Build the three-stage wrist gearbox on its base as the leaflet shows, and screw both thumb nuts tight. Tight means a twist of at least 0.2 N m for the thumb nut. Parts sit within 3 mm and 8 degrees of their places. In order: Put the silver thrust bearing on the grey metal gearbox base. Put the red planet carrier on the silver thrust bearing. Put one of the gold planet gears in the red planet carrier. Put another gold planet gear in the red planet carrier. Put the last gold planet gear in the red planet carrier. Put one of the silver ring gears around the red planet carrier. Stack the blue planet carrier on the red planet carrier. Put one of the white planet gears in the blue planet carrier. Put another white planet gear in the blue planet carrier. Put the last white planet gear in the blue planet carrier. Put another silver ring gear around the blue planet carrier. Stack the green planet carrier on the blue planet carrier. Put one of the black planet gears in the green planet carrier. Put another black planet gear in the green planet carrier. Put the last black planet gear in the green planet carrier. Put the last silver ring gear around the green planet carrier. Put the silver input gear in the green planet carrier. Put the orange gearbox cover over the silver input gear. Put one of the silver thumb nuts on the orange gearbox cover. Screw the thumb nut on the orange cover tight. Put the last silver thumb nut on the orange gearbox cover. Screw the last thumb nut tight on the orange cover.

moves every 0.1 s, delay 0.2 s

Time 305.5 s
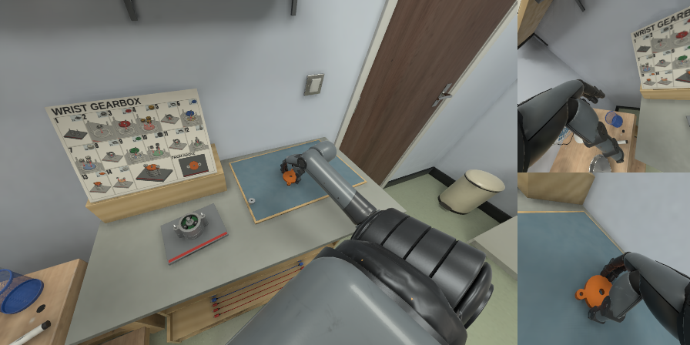C544 R536642390500600502443498582065t518506624i527588625m506588624r487542558e585606288 L390540278500600500589500454096t517513622i529394623m506393625r482393621e386523187 E462545

R528501499500509500500
R528501499500509500500
R528501499500509500500
R528501499500510500500
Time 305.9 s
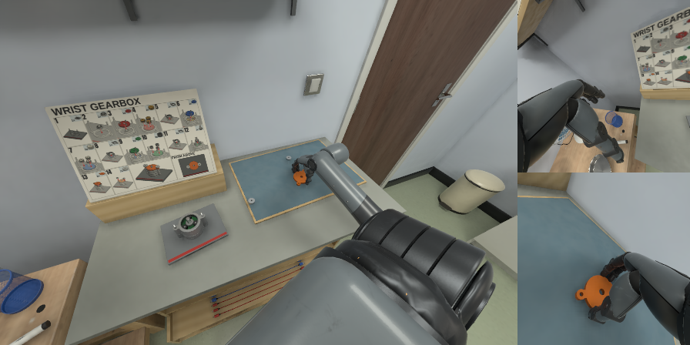C544 R548642390500600502454498589065t517506624i527588625m506588624r487542558e587606283 L390540278500600500589500454096t517513622i529394623m506393625r482393621e386523187 E462545

R528501498501510500500
R528501498500510499500
R528501499500510499500
R528501499500510500500
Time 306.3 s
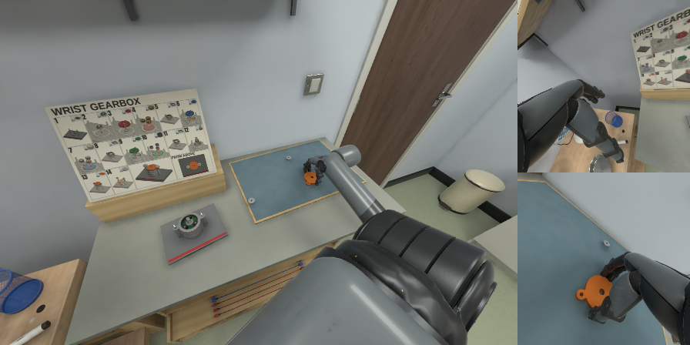C544 R560642389500600503468497595065t517506624i527588625m506588624r487542558e589606278 L390540277500600500589500454096t517513622i529394623m506393625r482393621e386523187 E462545

R527501499500510500500
R527501499500511500500
R528501498500511500500
R528501498500510500500
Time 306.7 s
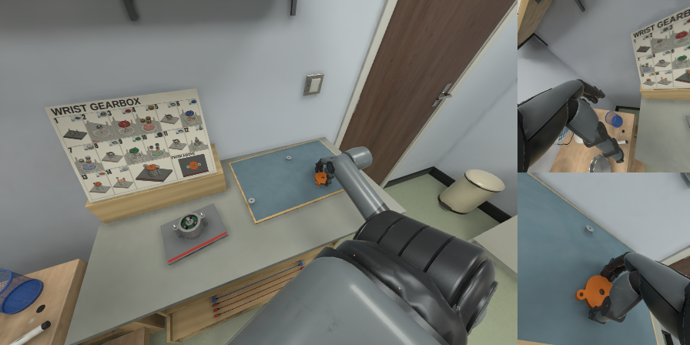C544 R572642389500600502482498598065t517506624i527588625m506588624r487542558e589606276 L390540277500600500589500454096t517513622i529394623m506393625r482393621e386523187 E462545

R527501499500510499500
R527501499500510499500
R527501499500510500500
R528501499500510500500
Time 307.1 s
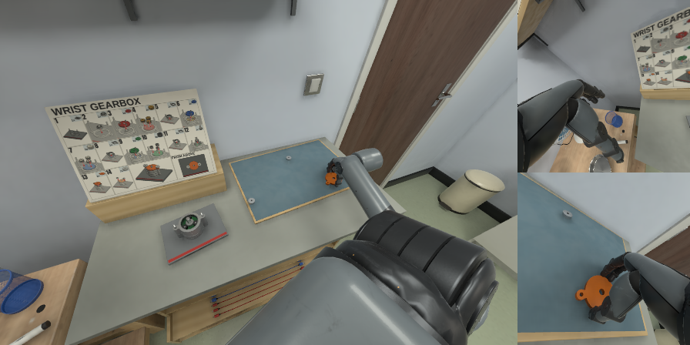C544 R582642388501600502496498600065t517506624i527588625m506588624r487542558e589606274 L390540278500600500589500454096t517513622i529394623m506393625r482393621e386523187 E462545

R528501499500509500500
R527501499500509500500
R527501499500509499500
R527501499500509499500
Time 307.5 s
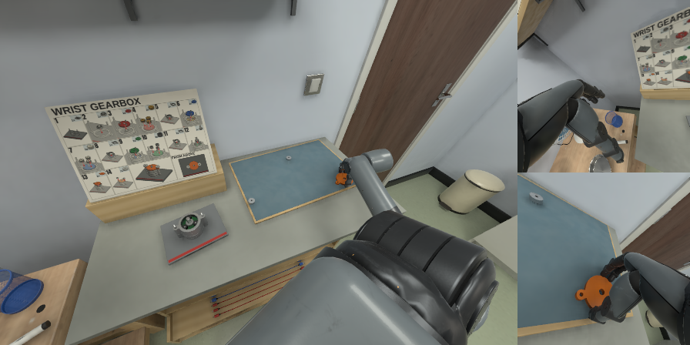C544 R596642388501600502513498599065t517506624i527588625m506588624r487542558e589606273 L390540278500600500589500454096t517513622i529394623m506393625r482393621e386523187 E462545

R527501499500509500500
R527501499500508500500
R523501499500508500500
R518501499500507500500t499507500i500497500
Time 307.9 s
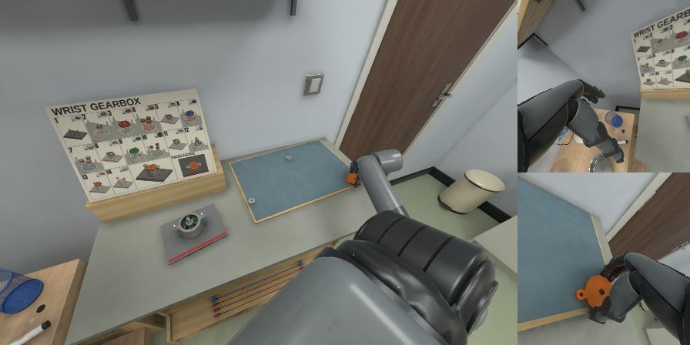C544 R607642388501600502526498596065t517506623i527588625m506588624r487542558e590606274 L390540278500600500589500454096t517513622i529394623m506393625r482393621e386523187 E462545

R510501500500504500500
hold
hold
hold
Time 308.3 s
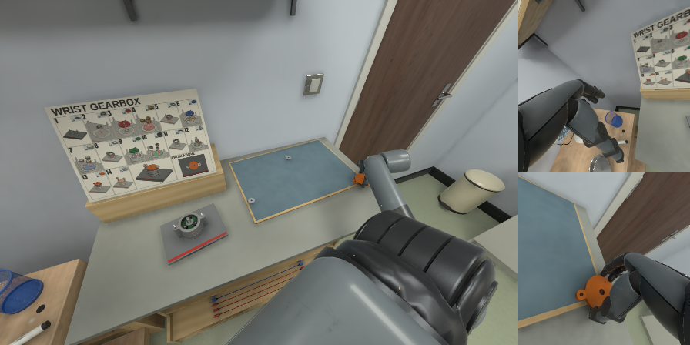C544 R615642387501600502535498593065t516506623i527588625m506588624r487542558e590605275 L390540277500600500589500454096t517513622i529394623m506393625r482393621e386523187 E462545

Rt500503500i500498500m500498500
Rt501500500i500501500m500499500
Rt500499500m500501500
Rt500499500i500502500m500502500
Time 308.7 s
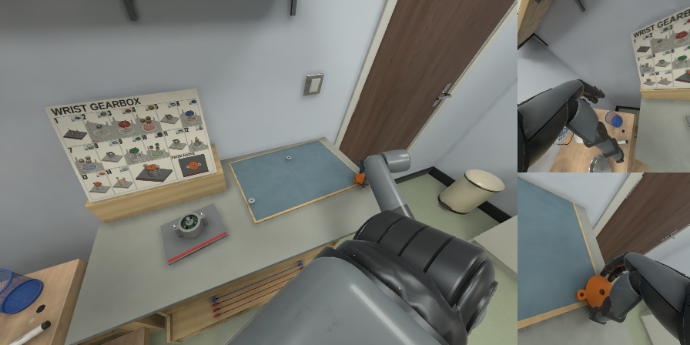C544 R615642387501600502536497593065t516506623i527588625m506588624r487542558e590605275 L390540277500600500589500454096t517513622i529394623m506393625r482393621e386523187 E462545

R500500500t500498500i500502500m500503500
Rt500497500i500503500m500503500
Rt500493500i501506500m500506500r500499503
Rt501495500r500499505
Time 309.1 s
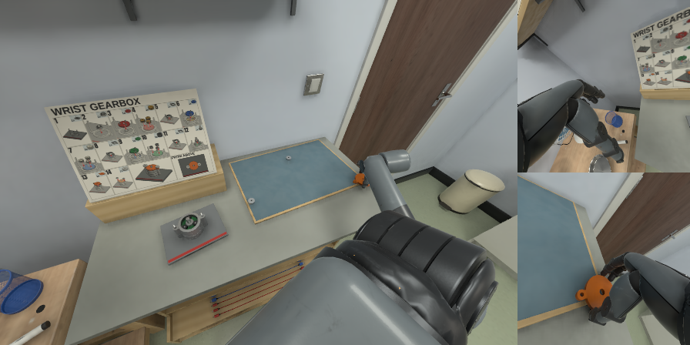C544 R615642387501600502535498593069t516504623i527589625m506590624r487542558e590605275 L390540277500600500589500454096t517513622i529394623m506393625r482393621e386523187 E462545

Rr500498506
Rr500499505
R500502500r500500504
R500505500
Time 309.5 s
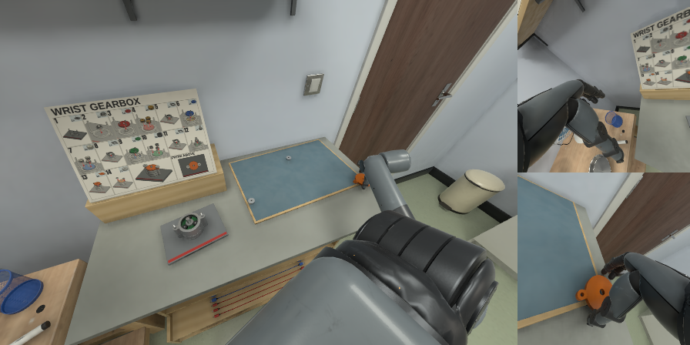C544 R615642387501600502535498593080t516498623i528595625m506595624r487541563e590605275 L390540277500600500589500454096t517513622i529394623m506393625r482393621e386523187 E462545

R500506500
hold
hold
hold
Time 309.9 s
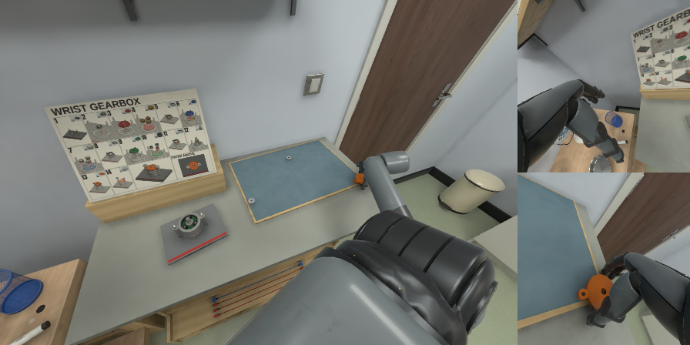C544 R615644387501600502535497594081t517498623i528595625m506595624r487541566e589606275 L390540277500600500589500454096t517513622i529394623m506393625r482393621e386523187 E462545

Rt500507500i499494500m500494500
Rt500512500i499488500m500488500
Rt500513500i499488500m500487500
Rt500513500i499488500m500488500
Rt500505500i500499500m500499500
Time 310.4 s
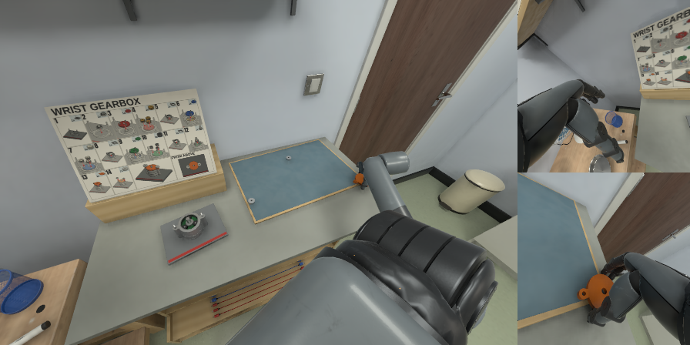C544 R615644387501600502535497593070t517503623i527590625m506590624r487541566e589606275 L390540277500600500589500454096t517513622i529394623m506393625r482393621e386523187 E462545

Rt501514500i500496500m500496500r500500498
Rt501523499i499492500m500492499r500500497
Rt501524499i499490500m500490499
Rt501523498i499488499m500488498r500500497
Rr500500497
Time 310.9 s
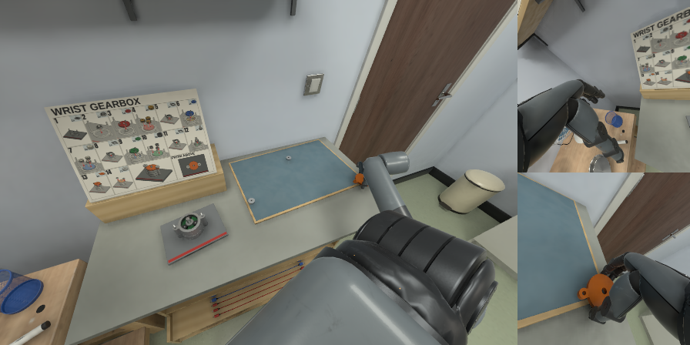C544 R615644387501600502535497593064t517506624i527587625m506588625r487541564e589606275 L390540277500600500589500454096t517513622i529394623m506393625r482393621e386523187 E462545

Ri499488500
Rt502523498r500500497
hold
Re508494498
Rr500501497e520482494
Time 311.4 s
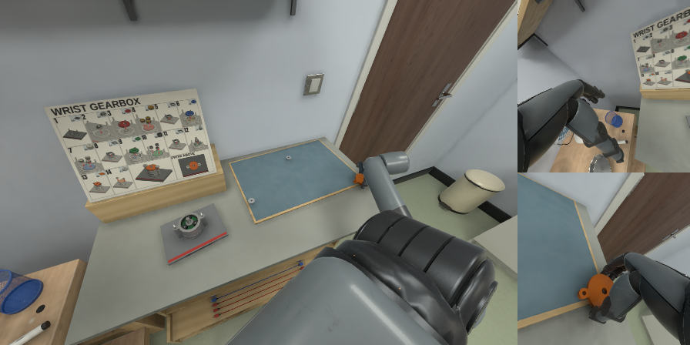C544 R615644387501600502535498593064t516506624i527587625m506587624r487541561e589606275 L390540277500600500589500454096t517513622i529394623m506393625r482393621e386523187 E462545

Re528472493
Re529467495
R500500500500500500500e526465497
Rr500501499e523463500
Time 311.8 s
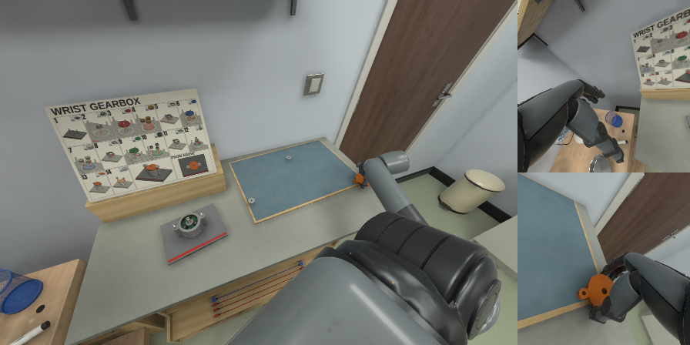C544 R615644387502600502535498593064t516507624i527587625m506587624r487541557e597598273 L390540277500600500589500454096t517513622i529394623m506393625r482393621e386523187 E462545

R499497500e519466502
R499490500e512477500
R497483500
R490479500500499500500
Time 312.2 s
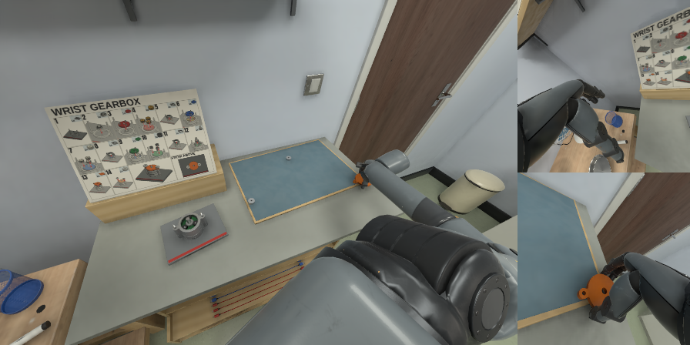C544 R615644387502600502536498593064t516506624i527587625m506587624r486542556e607583273 L390540278500600500589500454096t517513622i529394623m506393625r482393621e385523187 E462545

R480478499
R466481499500499500500
R456486500500498500500
R451490500e498503507
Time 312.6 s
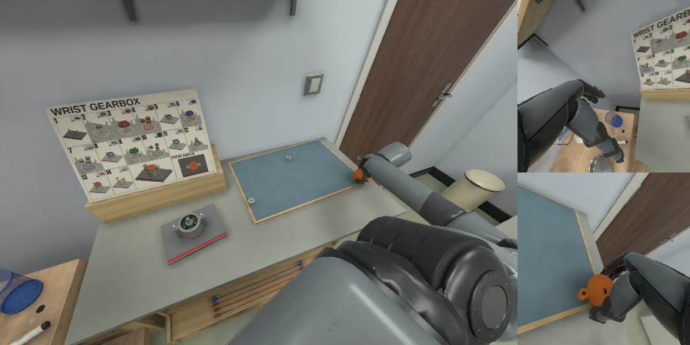C544 R610636387502600502535498594064t516506624i527587625m506587624r486543556e609579272 L390540277500600500589500454096t517513622i529394623m506393625r482393621e385523187 E462545

R450493500500498500500e498502510
R449494501500498500500e497503513
R449495500499498500500
R450494500
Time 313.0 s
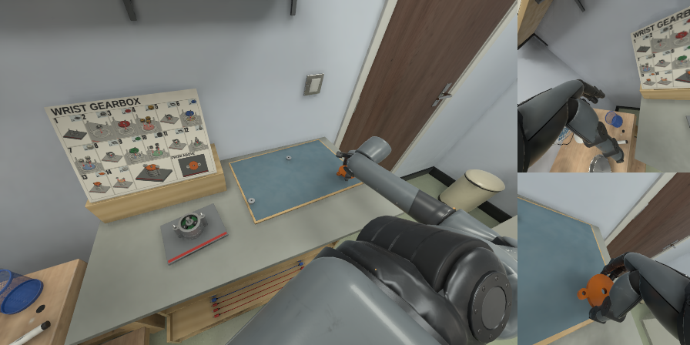C544 R590631387502600502532497595064t516506624i527587625m506587624r486543556e608581275 L390540277500600500589500454096t517513622i529394623m506393625r482393621e386523187 E462545

R450494499500498500500
R449494498500498500500
R450494497500498500500e492503523
R450494495500498500500e491502524
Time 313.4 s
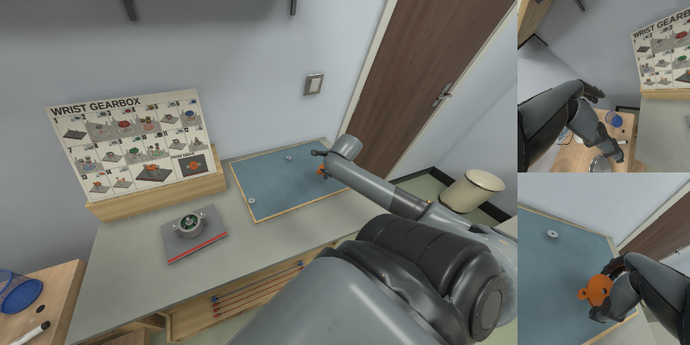C544 R568629386503600502530497595064t516506624i527587625m506587624r486543556e605583282 L390540277500600500589500454096t517513622i529394623m506393625r482393621e385523187 E462545

R450495492500498500500e488504524
R451494490500498500500e486505524
R451494489499498500500e485505525
R451494487499497500500
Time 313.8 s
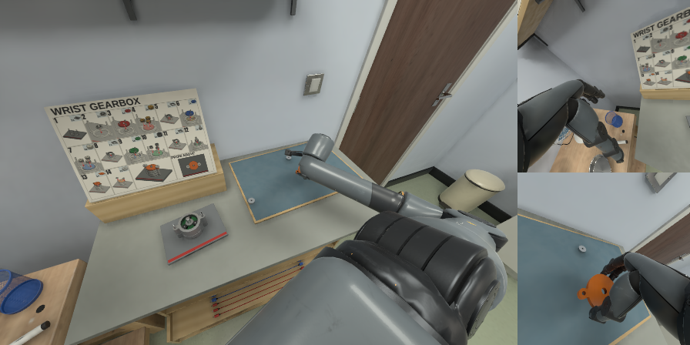C544 R545626384503600502528497596064t516507624i527587625m506587624r486543556e601585292 L390540277500600500589500454096t517513622i529394623m506393625r482393621e385523187 E462545

R452495485
R452495483500498501500e481503525
R453494481500498501500t503523498e479502525
R455494479500498500500
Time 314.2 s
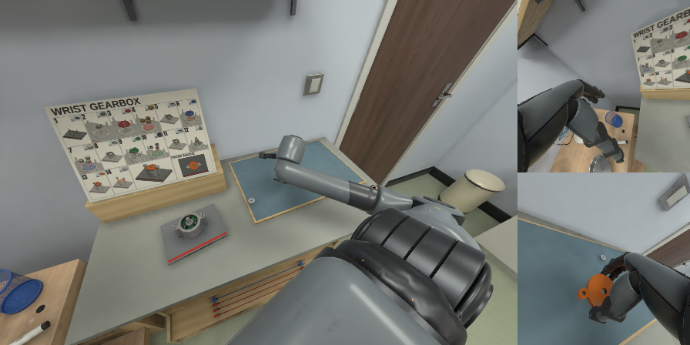C544 R524624378504600502525497597064t516506624i527587625m506587624r486543556e593588303 L390540277500600500589500454096t517513622i529394623m506393625r482393621e386523187 E462545

R455495478499498500500
R455495476499498500500
R456494475500497500500
R457494474
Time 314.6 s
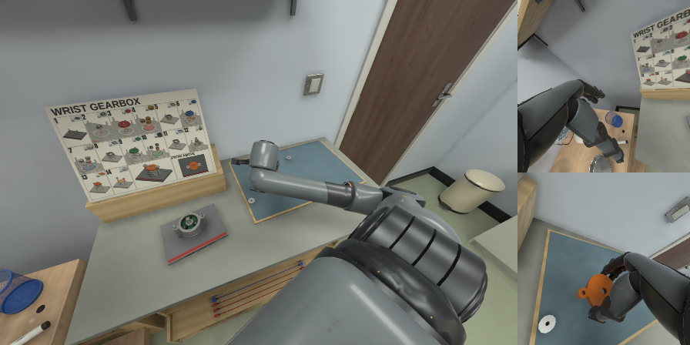C544 R504622369504600502522497597064t517506624i527587625m506587624r486543556e582591313 L390540277500600500589500454096t517513622i529394623m506393625r482393621e385523187 E462545

R458495472499498500500e462511514
R457495471499497500500e465496522
R456494470500497501500e469467539
R458495470500498500500e468448546
